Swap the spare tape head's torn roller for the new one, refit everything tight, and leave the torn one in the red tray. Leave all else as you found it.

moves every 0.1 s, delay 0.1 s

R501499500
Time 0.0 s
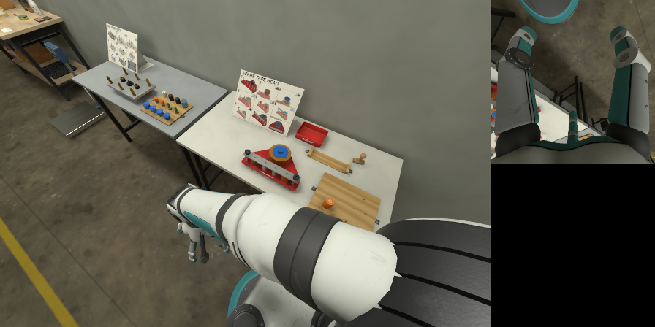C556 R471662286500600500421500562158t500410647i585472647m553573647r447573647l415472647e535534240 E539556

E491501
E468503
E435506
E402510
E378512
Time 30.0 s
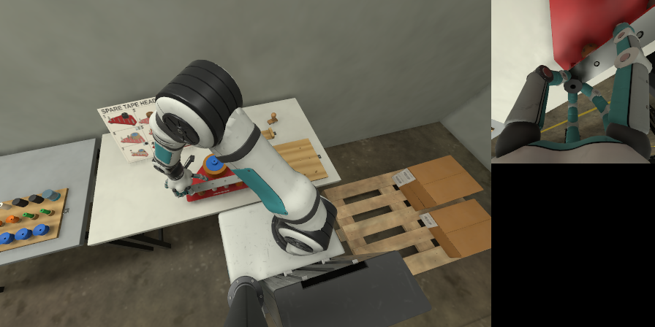C561 R438698322500600500530500405024t500480646i590471645m511517646r488516646l411471645e489550297 E485561

R502499499500458500500m486471477
R502499499500471500500
R502499499500484500500
hold
hold
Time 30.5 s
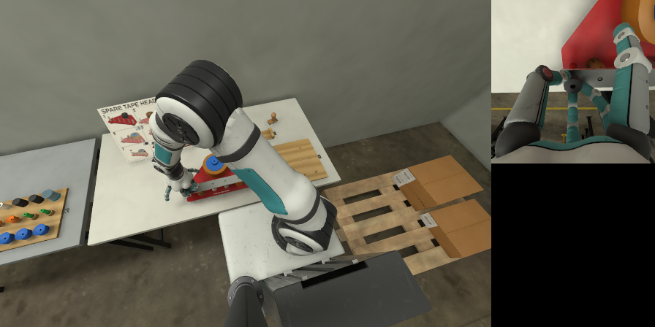C561 R438698322500600500577500436024t500480646i590471645m511517646r488516646l411471645e489550297 E485561

Rt500533476m485475481r516474480
R502499499500502500500t500516491m494487492r508487492
Rt500499500m500499500r500499500
R502499499500502500500m501500500r499500500
R501499500500504500500m500501500r499501500
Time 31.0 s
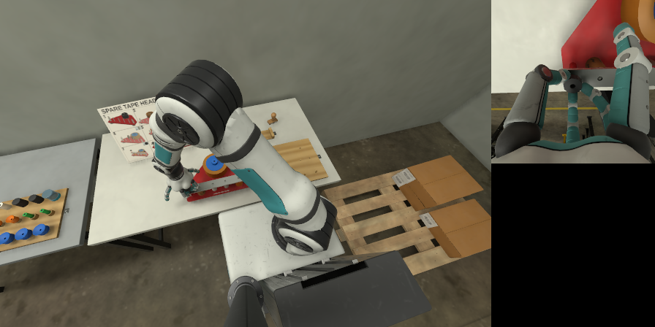C561 R438698322500600500576500435027t500478647i590471645m512517646r487517647l411471645e489550297 E485561

R501499500500508500500t500501499
R501499500500518500500t500500499m501502499r499501499
R501499500500529500500t500495499i504499498m503505499r497504499l496499498
R501499500500540500500t500490499i513496492m506508500r494508499l488496493
R501499499500548500500t500491500i515495491m505506501r494508500l487496492
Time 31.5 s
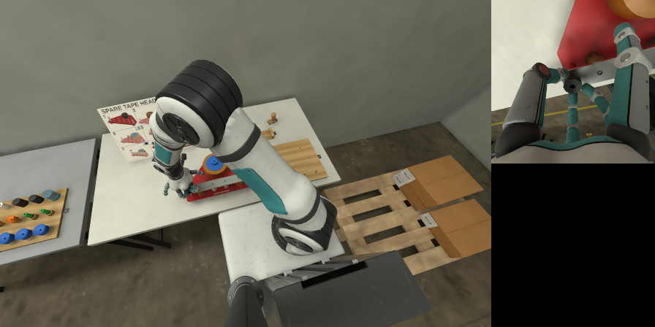C561 R438698322500600500549500413034t500475646i591471645m514520645r485520646l409470644e489550297 E485561

R502499499501552500500t500495501i514495490r497505501l487496492
R502499499501552500500i512496491r499501501l489497492
R501498499500552500500t500501500i509497493l492497494
R501498499500552500500t500501500i506498495l493498494
R501499500500552500500l495498496
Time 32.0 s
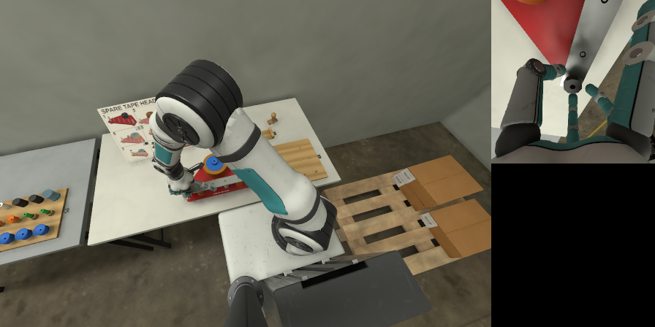C561 R438697322500600500456500410047t500468647i611464631m518525646r481526647l392465633e489550297 E485561

R501500499500552500500i501499499l496499497
R501499499500552500500i502499498
R501499499500552500500
R501499500500552500500i501500499
R501499500500551500500
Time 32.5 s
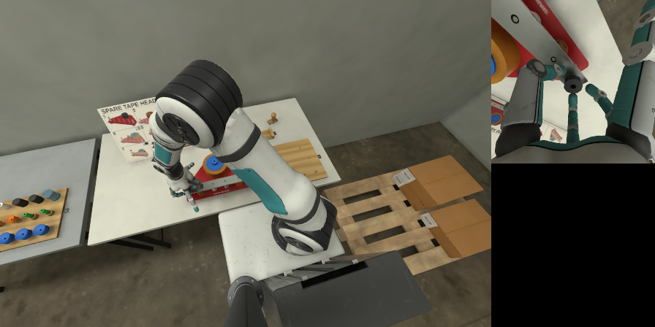C561 R438697322500600500400500497046t500469647i613463629m518525646r481525647l387464629e488550297 E485561

R502499499500551500500
R502499499501552500500
R501499500501552500500
R501499499500552500500
R501499499500552501500
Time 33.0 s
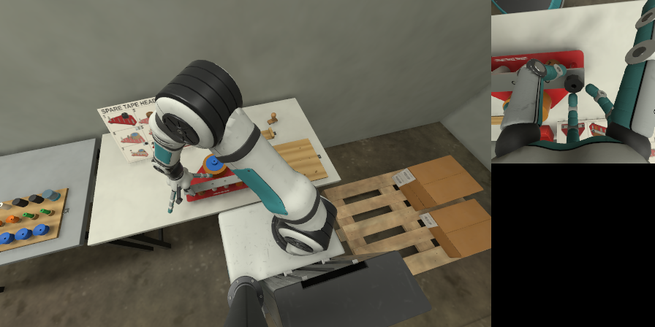C561 R438697323501600500434500575046t500469647i613464629m518525646r481525647l387464629e488550297 E485561

R501499500500552501500
R501499500500552500500
R501499499500552500500
R502499499500552500500
R502499499500552500500
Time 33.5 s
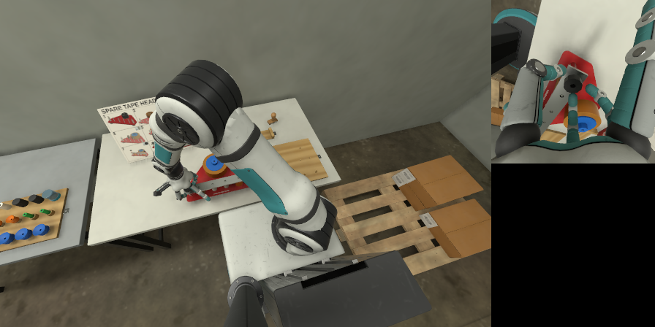C561 R438698322500600500526500597046t500469647i613463629m518525646r481525647l387464629e489550297 E485561

R501499499500552500500
R501499499500551500500
R501499500500551500500
R502499500501552500500
R502499499501552500500
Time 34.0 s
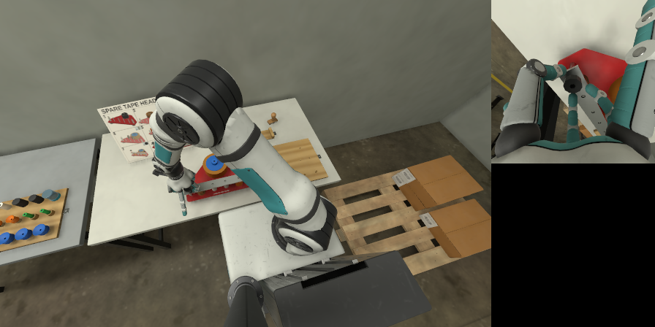C561 R438698323500600499595500532046t500469647i613463629m518525646r481525647l387464629e489550297 E485561

R501498499500542500500
R501498499500529500500
R501499499500516500500
hold
hold
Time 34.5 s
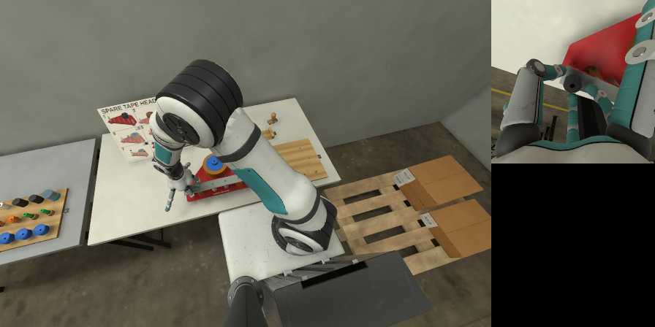C561 R438697322500600500597500475046t500469647i613464629m518525646r481525647l387464629e489550297 E485561

Rt500501500r501500500
R501499500500499500500t500504500m498497500r503497500
R501499500500498500500t500505500r503496500
R502499499500498501500t500505500m497496500r503496500
R502499499500498501500t500505500m497496500r503496500
R501499500501498500500t500505500m497496500r503496500
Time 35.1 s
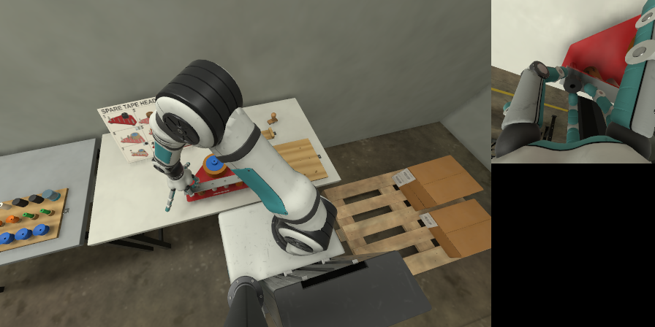C561 R438697322500600499597500478037t500474647i613464629m516522646r484522647l387464629e489550297 E485561

R501499500501497500500t500505500m497496500r503496500
R501499499500496500500t500505500m497496500r503496500
R501499499500494500500t500500499m497496500r503496500
R502499499500490500500t500500499m499498500r501499499
R502499499500480500500t500516492i498501502m493489494r508489493l502500501
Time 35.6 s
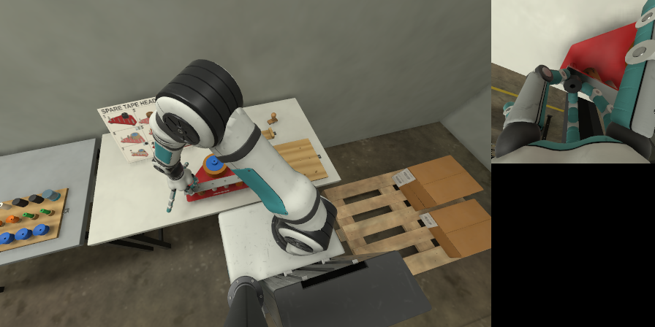C561 R438697322500600500599500484028t500478647i613464629m513518647r487518648l387464629e489550297 E485561

R501499499500470500500t500530481i495502505m486480485r515480484l504501504
R501499499500460500500t500539470i494502505m481473476r520473476l506502505
R502499499500453500500t500537471i494502505r519473477l506502505
R502498499500449500500t500536472i494502505l506502505
R502498499500449500500i494502505m483473478l506502505
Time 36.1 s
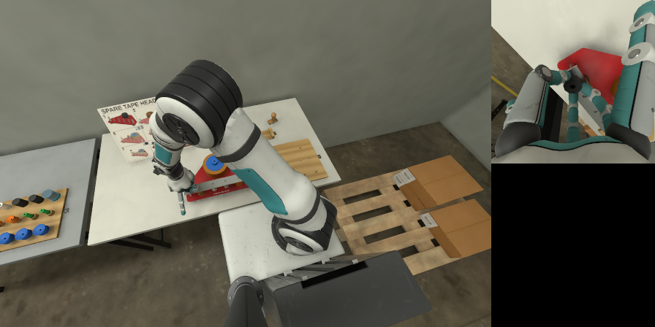C561 R438698322500600500590500544024t500480646i607466634m511517646r489517646l393465634e489550297 E485561

R502498499499449500500i494502505l506502504
R502498499499448500500t500535473m483473477r518473478l506502504
R502498499500448500500l506502504
R502498499500449500500l507502504
R502499499500449500500
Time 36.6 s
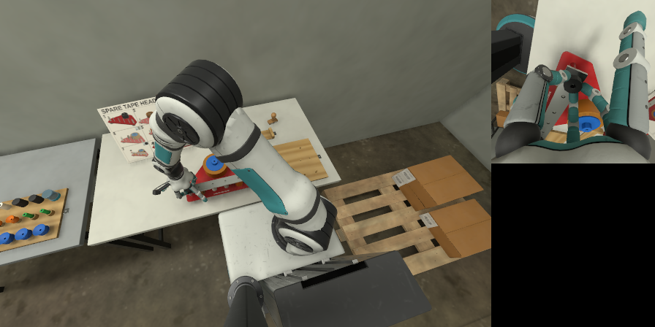C561 R438698322500600500514500599024t500480646i600468640m511517646r489517646l401468640e489550297 E485561

R502499499500449500500
R502498499500449500500r517472478l504501502
R502498500500449500500
R502499500500448500500
R502499499500448500500m483472477r516472478l503501501
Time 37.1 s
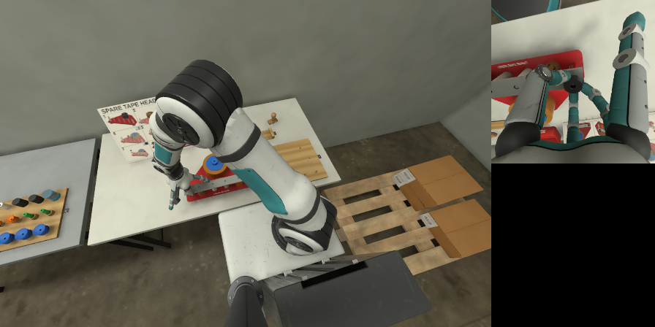C561 R438697322500600500426500568024t500480646i600468640m512517646r489517646l408470644e489550297 E485561

R502498500500449500500
R502499500500449500500
R502499500500449500500
R502499500500449500500
R502499500500448500500
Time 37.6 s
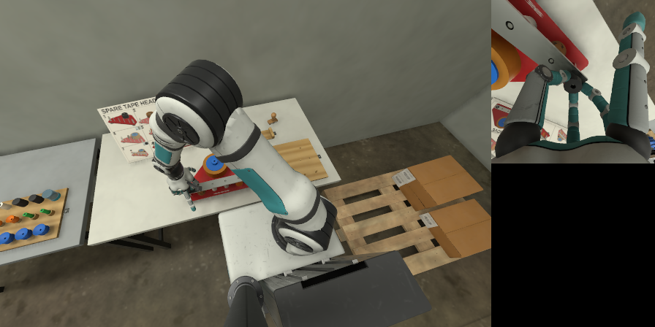C561 R438697322500600500403500477024t500480646i600468640m512517646r489517646l411471645e489550297 E485561

R502499500500448500500
R502499500500449500500
R502499500501449500500
R502499500501449500500
R502499500500449500500
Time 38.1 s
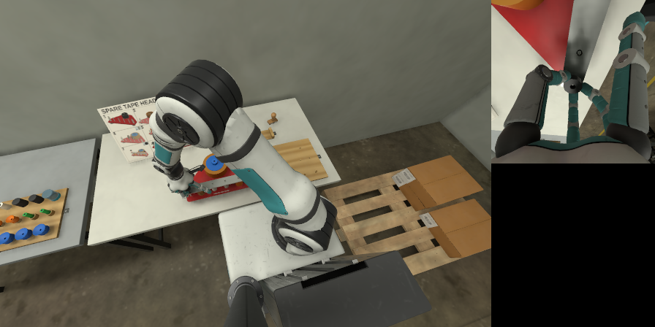C561 R438697322500600500464500407024t500480646i600468640m511517646r488517646l411471645e489550297 E485561

R502499500500448500500
R501499500500448500500
R501499500500449500500
R501499500500458500500
R501499500500471500500
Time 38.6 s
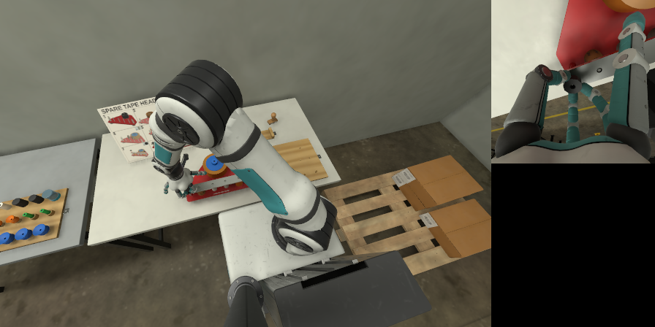C561 R438697322500600500563500422024t500480646i600468640m511517646r488516646l411471645e489550297 E485561

R501499500500485500500
R501499500500495501500
R502499500500499501500m484471476
hold
R501499499t500532477m485474480r515475481
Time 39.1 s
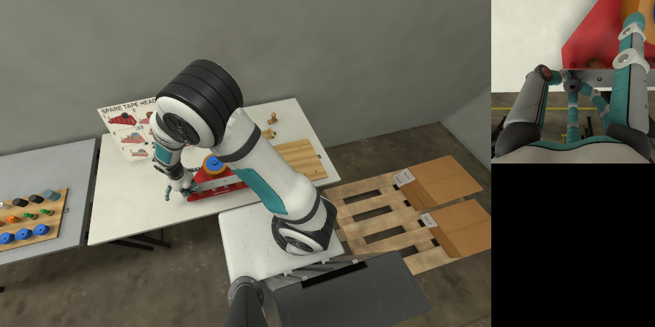C561 R438697322500600500577500436024t500480646i600468640m511516646r488516646l411471645e489550297 E485561

Rt500516491m493487492r507488493
R501499500500501500500t500500499m499500500r500500501
R501499500500502500500t500499500m500501500r500501500
R501499500500502500500
R501499500500503500500t500500499m500500499r499500499
R501499499500506500500t500499499m501501499r499500499
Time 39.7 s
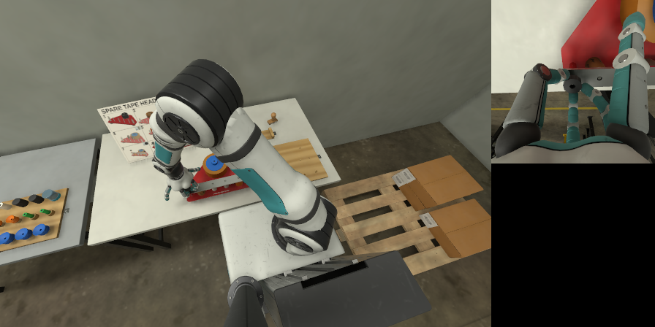C561 R438697323500600500575500434029t500477646i600468640m512518646r487519647l411471645e489550297 E485561

R501499499500515500500t500495500i502499498m504505500r496504500l496499498
R501499499500525500500t500490500i506498495m507508500r494507500l486496492
R502499500500537500500t500493501i505498496m506506501l484495491
R502499500500547500500i512496490r497504500l485495490
R501499499500551500500i511496491l489496492
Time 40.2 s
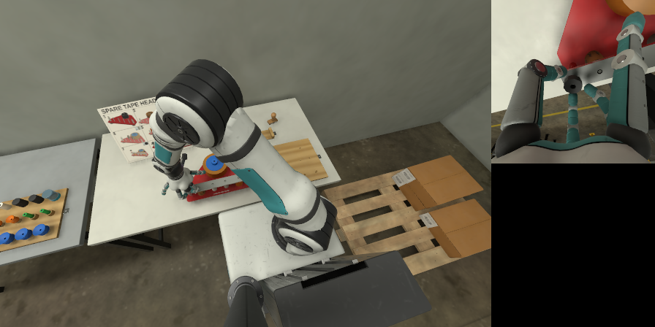C561 R438697322500600500546500411044t500469646i600468640m517524646r482524646l401468639e489550297 E485561

R501499499500552500500i508497493l492497493
R501499499500552500500i504499497l494498495
R501499499500552500500i504499496
R501499499500552500500l497499497
R501499500500552500500l498500498
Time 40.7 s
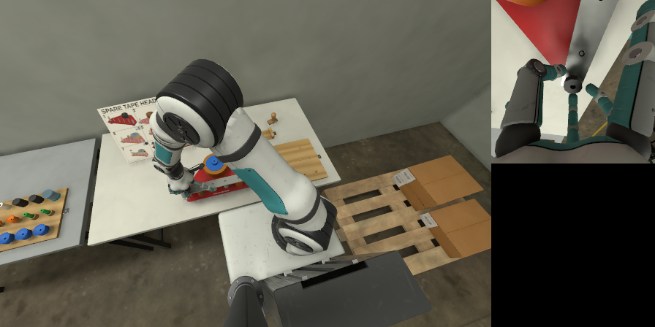C561 R438697322500600500444500417047t500469647i611464631m519525647r481525646l388463630e489550297 E485561

R501499500500552500500
R502499499500553500500l498500498
R502499499500553500500l497499497
R501498499500552500500
R501498500500552500500
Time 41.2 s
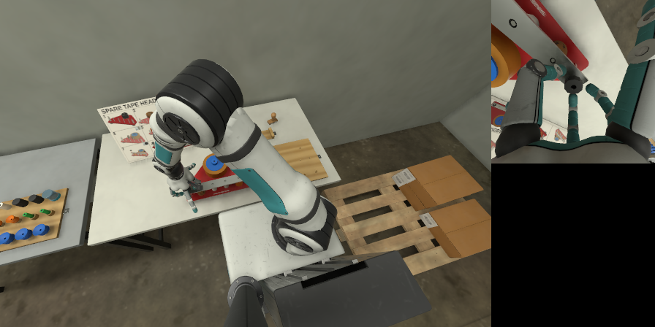C561 R438697322500600500400500502047t500469647i613464629m519525647r481525646l389464631e489550297 E485561

R501499500500552500500
R501499499500552500500
R501499499500552500500
R501499499500543500500
R502499500500529500500
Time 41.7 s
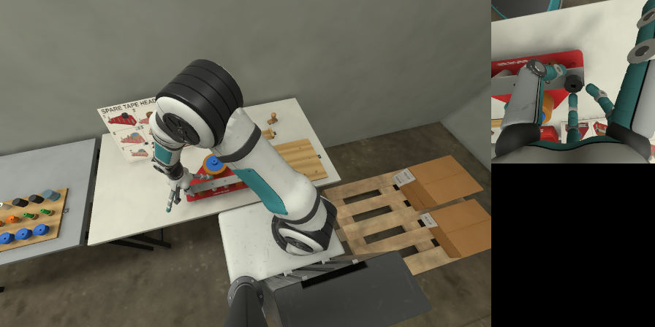C561 R438697322500600500438500579047t500469647i613464629m519525647r481525646l388464630e489550297 E485561

R502499500500515500500
R502499499500506500500
R501499499
hold
Rt500501500m499500500l499500499
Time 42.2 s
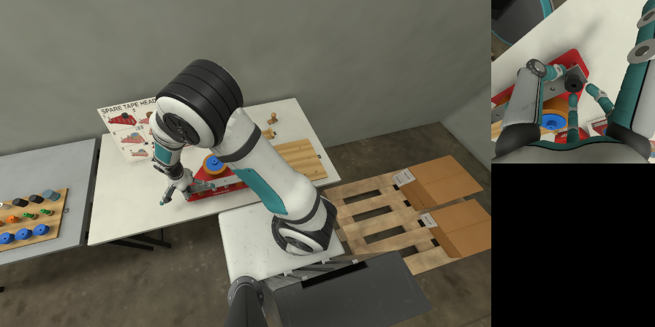C561 R438697323500600500464500593047t500469647i613464629m519525647r481525646l388464630e489550297 E485561

R501499499500499500500t500504500m497497500r502497500
R501499499500498500500t500505500m497496500
Rt500505500m497496500r503497500
R502499499500498501500t500505500m497496500r503497500l498499498
Rt500505500m497496500r503497500
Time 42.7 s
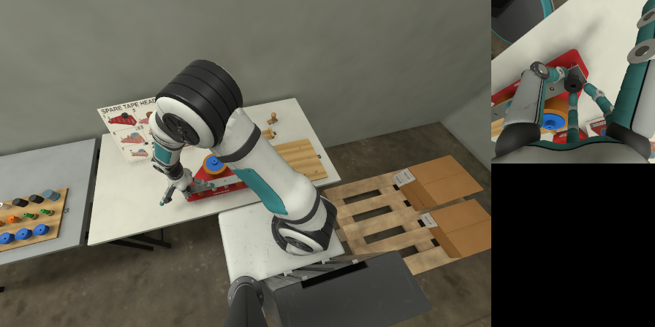C561 R438697322500600500462500592038t500474647i613464629m516522647r484523646l389464631e489550297 E485561

R501499500500498500500t500505500m497496500r502496500
R501499500500497500500t500505500m497496500r502496500
R501499499500497500500t500501500m500499500r502496501
R501499500500495500500t500500499m500500499r503496500
R501500500500491500500r502498500
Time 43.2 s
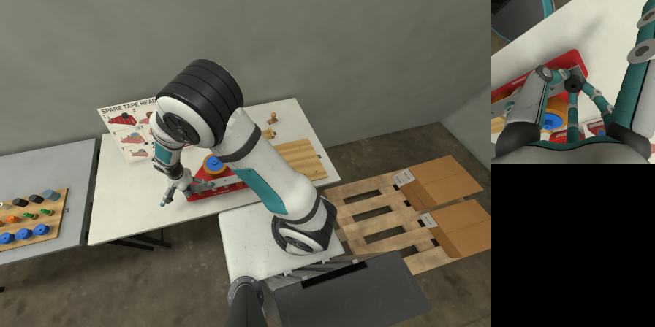C561 R438697322500600500457500590029t500478648i613464629m514519647r486518647l388464630e489550297 E485561

R502500499500483500500t500514494i498500502m493490495r506493495l501500500
R501499499500474500500t500527485i495501504m487481488r512485488l503501503
R501499499500464500500t500530480i494502505m484477484r516480484l506502506
R501498500500457501500t500530479i494502505m484476482r517480483l507502506
R501498500500453501500t500532477i494502505m483473480r519478481l507502505
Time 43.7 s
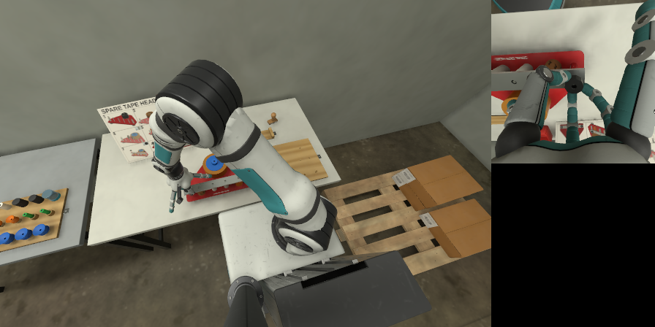C561 R438697322500600500420501560025t500481646i608465633m512519646r486515646l393465634e488550297 E485561

R501498499500452500500t500534474i494502505m481470477r521476478l506502504
R501498499500452500500t500535473i494502504m481470476r522476477l504502503
R501498499500453500500t500534473i494502504l506502504
R501498499501453500500i494502504l507502504
R501498499500452500500i493502504l505501503
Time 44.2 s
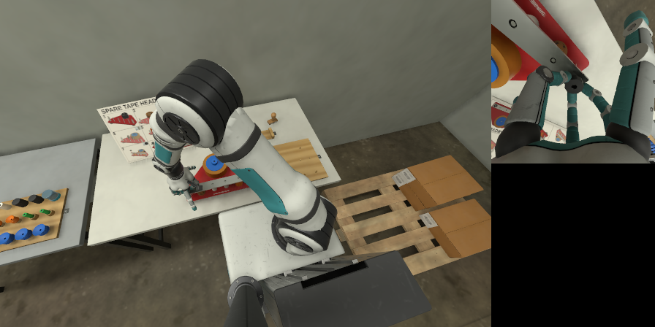C561 R438697322500600500406500467024t500481646i599468640m512519646r486515646l403468641e489550297 E485561

R501498498500452500500i493502504l503501502
R502498498500452500500i494502503m482470476r523477477l503501502
R502498498500452500500i495502502
R502498498500452500500l501500500
R502498498500452500500
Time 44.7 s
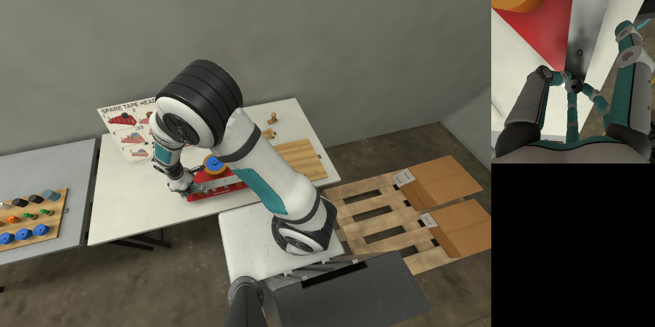C561 R438697322500600500460500408024t500481646i590471644m512518646r487515646l407470644e489550297 E485561

R503498498500453500500i499500501l500501500
R503496499500457500500r523477477l502501501
R503495499500463500500
R503493499500470500500
R503490499500477500500
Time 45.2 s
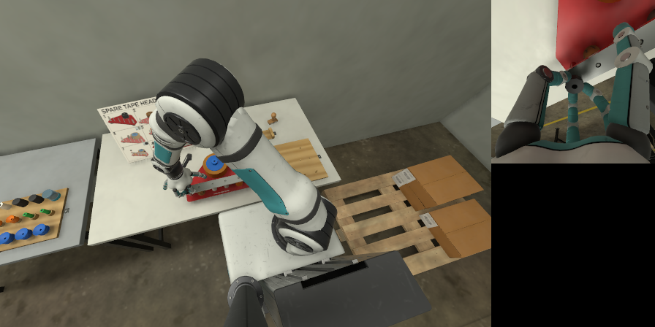C561 R438696323500600500537500407024t500481646i589471645m513518646r488516645l408470644e489549297 E485561

R502487499500484500500
R501485499500490500500t500533474m477471474r520476478l502500500
R500485500500494500500t500532476m473471473r517477481
R501489500500497500500m471472472r515477481
R501493500
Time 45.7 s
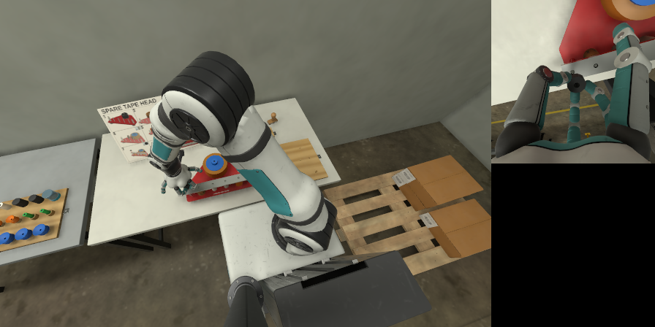C561 R438689323500600500558500419023t500483645i589471645m518517647r492516644l411471645e493545295 E485561

hold
hold
R512499504500507500500
R524499510500515500500t501532475m471471471
R536499516500524500500
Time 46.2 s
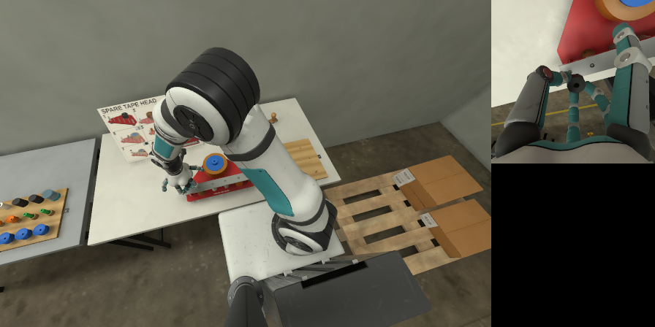C561 R443689325500600500549500413024t500482645i589471645m516518647r491515644l411471645e496544296 E485561

R544499521500530500500t501532476r518478482
R549499523500533500500
R550499523500534500500t501532476r519479481
R551499523500534500500t501530478r520479480l500501501
R551499523501534499500t502528479m473470470r521479479
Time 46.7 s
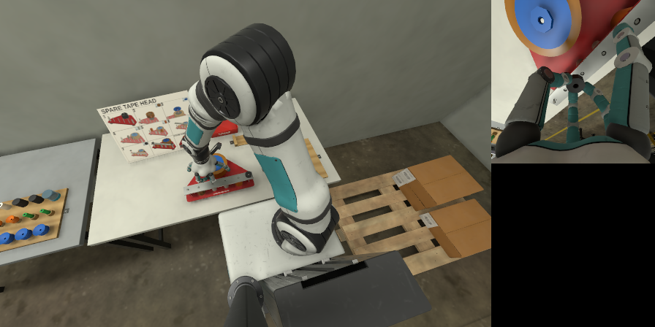C561 R467689337499600499490499401022t500485644i589471645m515518647r489515645l411471645e508539301 E485561

R550499523501534499500t502528479
R550499523500534499500t502528479m472470470
R550499524500534499500t502528479m472470469r521479480
R550499524501534499500t502528479
R550499523501534499500t502528480m471470469
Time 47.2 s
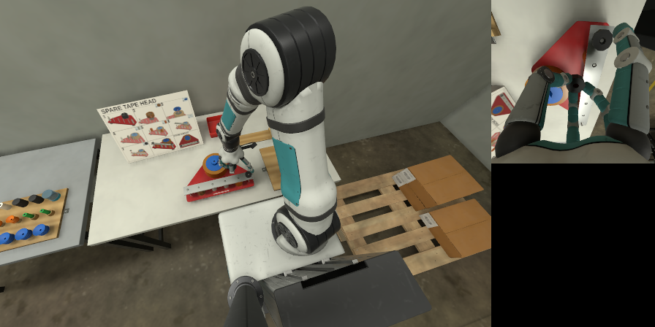C561 R491689349500600500436499423021t500485644i589471645m515518647r489515644l411471645e518538306 E485561

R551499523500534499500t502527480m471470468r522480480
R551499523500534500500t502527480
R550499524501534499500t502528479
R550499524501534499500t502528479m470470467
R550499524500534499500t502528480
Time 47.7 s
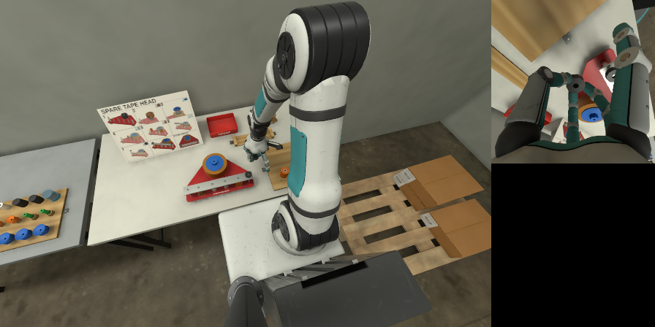C561 R518688363500600500403500477022t500484644i589471645m514518647r489515645l411471645e530538312 E485561

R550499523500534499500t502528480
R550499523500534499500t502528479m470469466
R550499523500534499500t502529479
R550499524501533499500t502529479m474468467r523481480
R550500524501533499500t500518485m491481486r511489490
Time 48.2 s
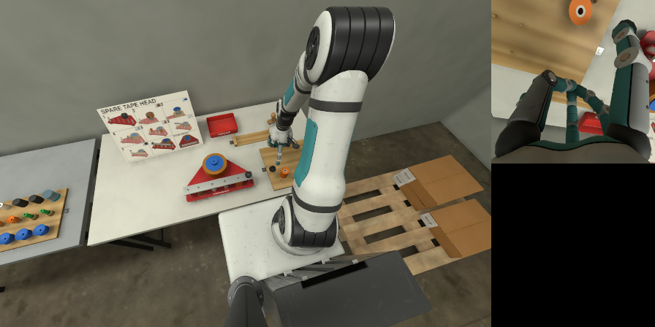C561 R545688376500600499409500541000t500496638i589471645m502509640r494503638l411471645e542541318 E485561

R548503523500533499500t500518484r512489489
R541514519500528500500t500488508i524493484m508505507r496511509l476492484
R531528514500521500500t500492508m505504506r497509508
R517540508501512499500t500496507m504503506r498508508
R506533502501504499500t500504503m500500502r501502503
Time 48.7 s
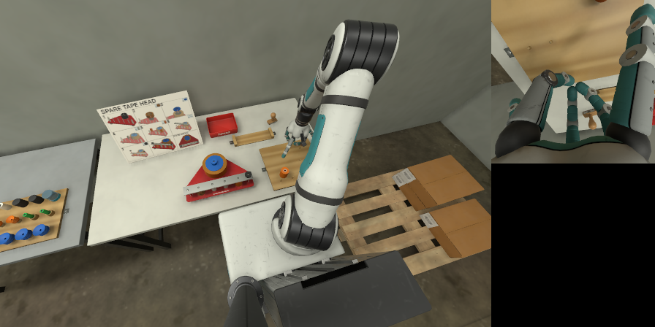C561 R566697387499600499440500580009t500489645i609465633m508511645r491510645l392465633e553550328 E485561

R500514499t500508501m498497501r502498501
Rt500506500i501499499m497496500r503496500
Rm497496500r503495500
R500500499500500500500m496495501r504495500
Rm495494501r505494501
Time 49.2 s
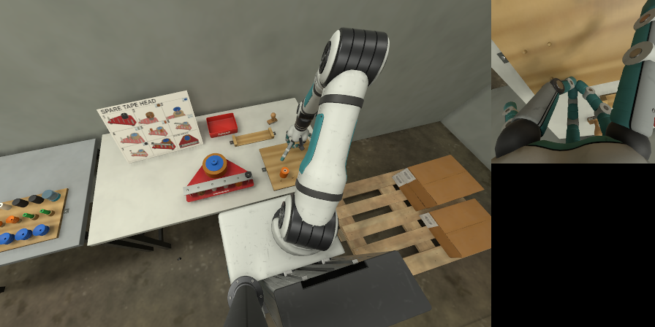C561 R566704387500600500441500581002t500495647i613463629m507508648r493509648l387464629e555555334 E485561

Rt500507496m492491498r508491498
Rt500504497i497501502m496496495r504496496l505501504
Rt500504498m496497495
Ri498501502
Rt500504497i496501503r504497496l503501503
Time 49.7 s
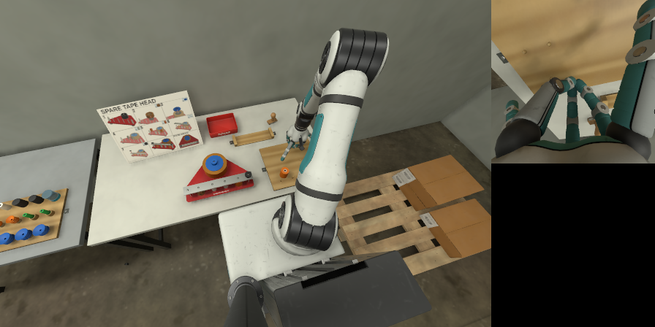C561 R566704387500600500442500581000t500495647i610464632m506506649r493507648l391465632e555555334 E485561

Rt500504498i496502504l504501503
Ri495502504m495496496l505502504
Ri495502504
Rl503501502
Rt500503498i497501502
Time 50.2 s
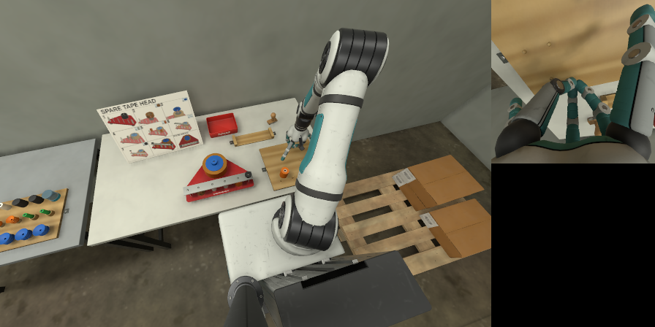C561 R566704387500600500442500581000t500497647i604466636m506507648r493508648l396466637e555555334 E485561

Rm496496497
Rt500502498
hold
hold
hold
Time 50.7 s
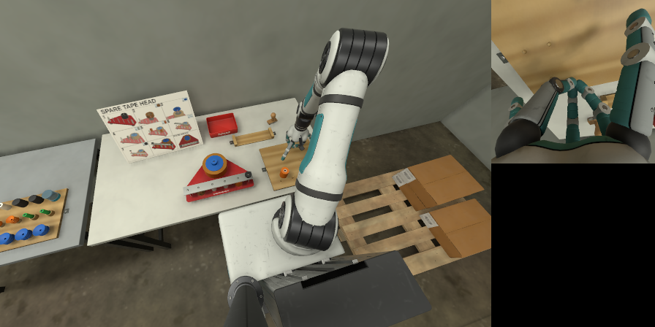C561 R566704387500600500442500581000t500496646i602467638m506507648r493507648l398467638e555555334 E485561

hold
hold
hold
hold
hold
